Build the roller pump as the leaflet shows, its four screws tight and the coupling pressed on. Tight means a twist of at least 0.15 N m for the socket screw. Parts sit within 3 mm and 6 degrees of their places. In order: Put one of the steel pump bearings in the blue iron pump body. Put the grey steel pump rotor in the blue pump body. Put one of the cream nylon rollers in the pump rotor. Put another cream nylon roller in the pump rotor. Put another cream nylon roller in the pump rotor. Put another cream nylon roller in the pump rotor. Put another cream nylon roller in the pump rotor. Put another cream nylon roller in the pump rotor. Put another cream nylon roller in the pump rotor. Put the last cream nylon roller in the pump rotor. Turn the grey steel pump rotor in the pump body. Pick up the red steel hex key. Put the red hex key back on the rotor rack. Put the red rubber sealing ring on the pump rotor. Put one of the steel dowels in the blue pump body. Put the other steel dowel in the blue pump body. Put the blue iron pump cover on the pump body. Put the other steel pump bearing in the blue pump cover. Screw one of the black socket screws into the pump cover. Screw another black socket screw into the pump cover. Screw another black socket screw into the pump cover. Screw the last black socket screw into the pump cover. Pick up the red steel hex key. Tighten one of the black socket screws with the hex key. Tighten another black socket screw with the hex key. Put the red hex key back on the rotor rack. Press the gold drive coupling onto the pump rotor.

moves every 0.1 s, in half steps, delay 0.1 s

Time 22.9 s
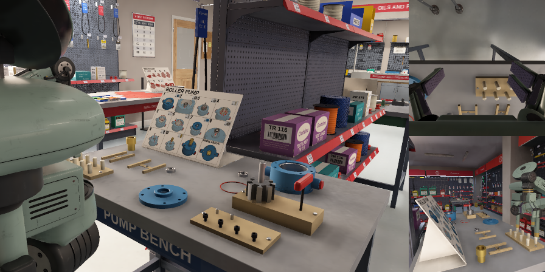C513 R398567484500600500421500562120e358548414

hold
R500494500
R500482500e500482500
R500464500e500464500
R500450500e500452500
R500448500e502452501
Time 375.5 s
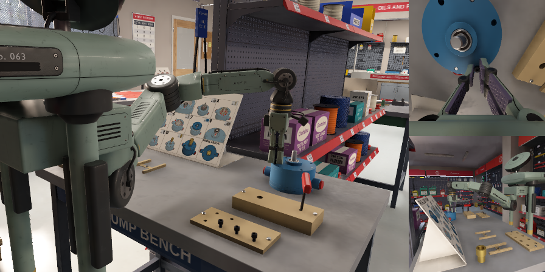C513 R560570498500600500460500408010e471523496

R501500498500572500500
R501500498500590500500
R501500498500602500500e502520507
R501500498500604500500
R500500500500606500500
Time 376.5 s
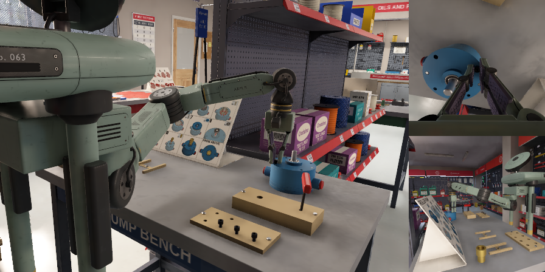C513 R560570498500600500417500556010e473533500

R498500499500606500500
R498500499500608500500e503514503
R498500499500608500500e496492499
R498500499500608500500e494488498
R498500499500606500500
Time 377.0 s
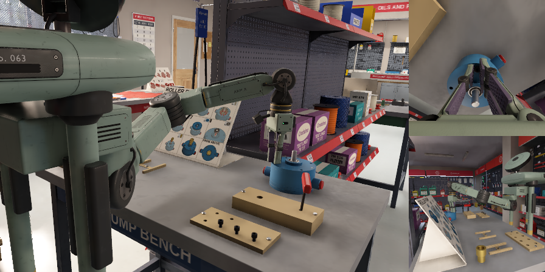C513 R560570498501600500502500600010e473534500

R498500499500606500500e503514503
R499500498500606500500e499492498
R498500499500608500500e497488497
R498502499502608501500
R498502499502606501500e505512504
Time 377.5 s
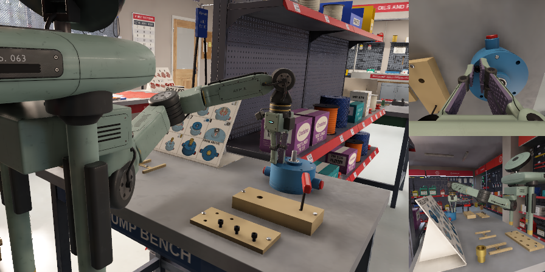C513 R560570498501600500584499554010e473535500

R498502499499606502500e499492498
R498502499499608502500e499490498
R498500499499608502500
R498500499499604502500e505512504
R500500500499606502500e499490498
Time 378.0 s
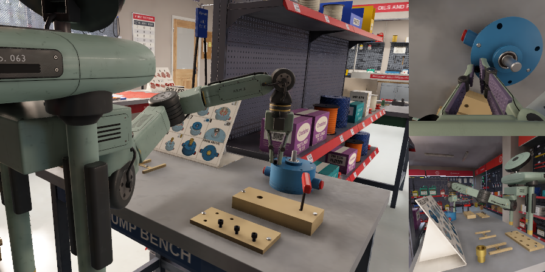C513 R560570497501600500592500460010e473536500

R498500499500598500500e497486497
R498500499500584500500
R499500498501562502500
R499500498501544502500e504502499
R499500498500524500500
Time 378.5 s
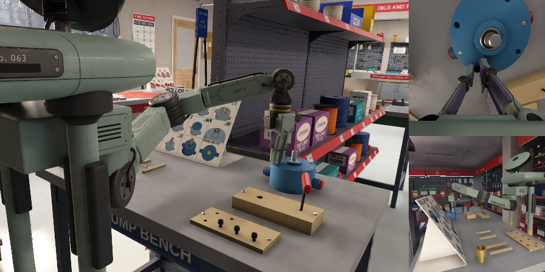C513 R560570497500600500540500408010e473536500

hold
hold
R499500498499498502508
hold
R499498498499498502514
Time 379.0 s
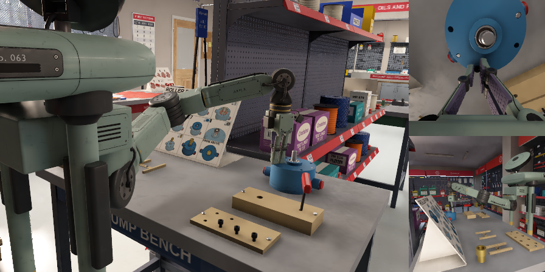C513 R560570497500600500533500406010e473536500

R498498499500500500504
hold
hold
R500500500499498502503
hold
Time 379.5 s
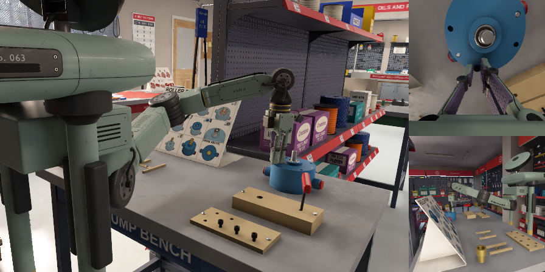C513 R560570497500600500533500406015e473536500

hold
hold
hold
R500500500500484500500
R500500500500466500500
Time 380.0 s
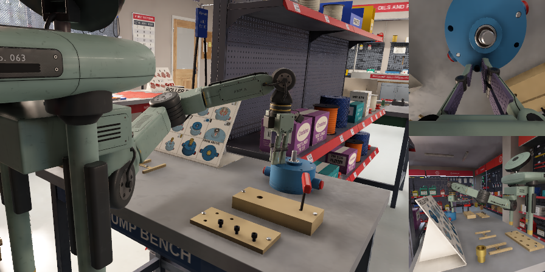C513 R560570497500600500537500407018e473536500

R500500500500446500500e494490498
R500500500500428500500
R500500500500410500500e493482496
R501500498501400498500
R500498500501392498500e493480494
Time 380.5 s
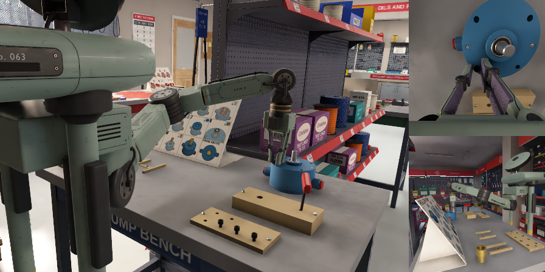C513 R560570497500600500588500452018e472532499

R500500500498390499500
R500500500498394499500e494478492
R500500500500394500500
R500498500500394500500e494476492
R501500498500394500500
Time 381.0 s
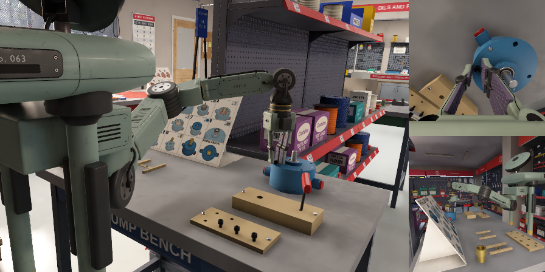C513 R560570497500600500588500548018e471527497

R500500500500392500500
R501500498500392500500e500500500
R502500501500394500500
R502500499498394499500e502506501
R501500498498394499500
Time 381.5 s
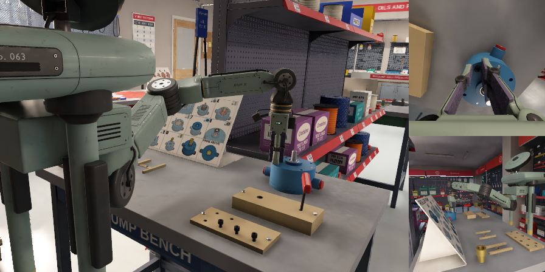C513 R560570498500600500509500600018e471525497

R500500500500392500500
R500498500500392500500e501504502
R500500500500392500500
R501502502500394500500
R501500502500392500500e500500500
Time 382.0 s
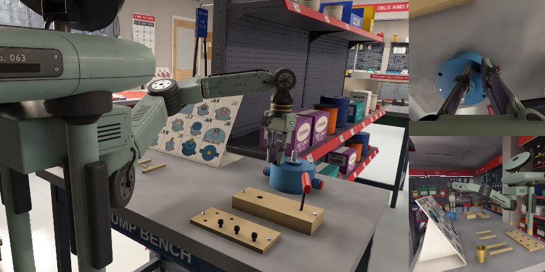C513 R560570498500600500421500561018e471525497

R500498500500394500500
R500500500500394500500e499502502
R500500500500394500500
R499500502500396500500
R499500502500394500500e498502499
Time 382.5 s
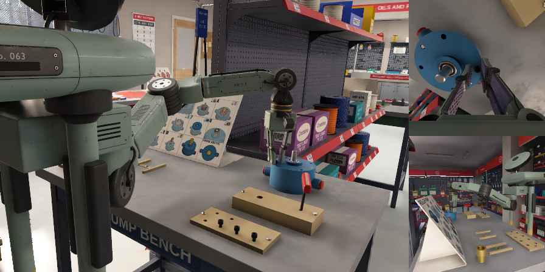C513 R560570498500600500405500469018e471524496

R499500502501394498500e499510504
R500502500500404500500
R500500500500416500500
R500498500500438500500
R499500502500458500500e495486494
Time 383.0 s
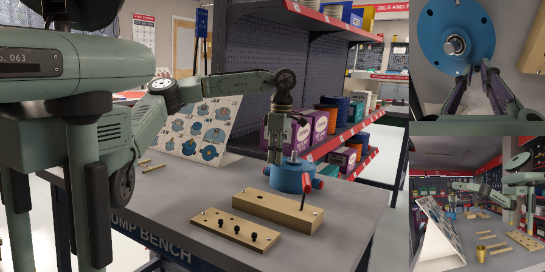C513 R560570497500600500457500410018e471524496

R499500502500476500500
hold
hold
R500500500500502500482
hold
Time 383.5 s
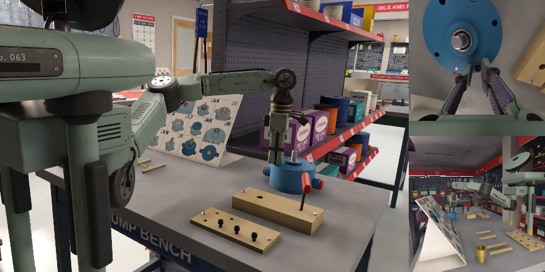C513 R560570498500600500467500406018e471523496

hold
hold
hold
hold
hold
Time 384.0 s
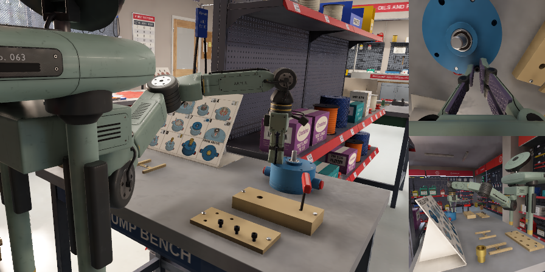C513 R560570498500600500466500406010e471523496

hold
R500500500500514500500
R500502500500532500500
R500500500500554500500
R500500500500574500500e500516506
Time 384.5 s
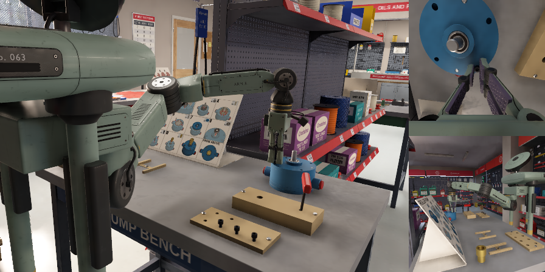C513 R560570498500600500446500416010e471525497

R500502500500590500500
R500502500500598500500e502520509
R500502500500604500500
R500502500500606500500e502520507
R500502500500608500500
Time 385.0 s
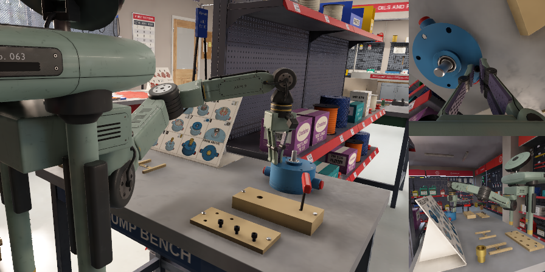C513 R560570498500600501400500490010e472530499

R500502500500608500500e505520506
R500502500500606500500
R500502500500604500500e503516505
R500502500500606500500
R500502500500610500500e503516505
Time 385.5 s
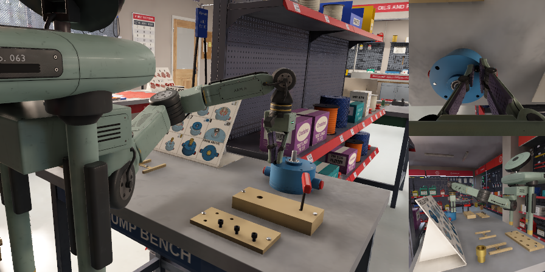C513 R560570498501600500437500578010e473535500

R498502499500606500500e500498500
R498502499500608500500e497488497
R498502499499606502500
R500502500499606502500e505510504
R500502500500606500500e500496500
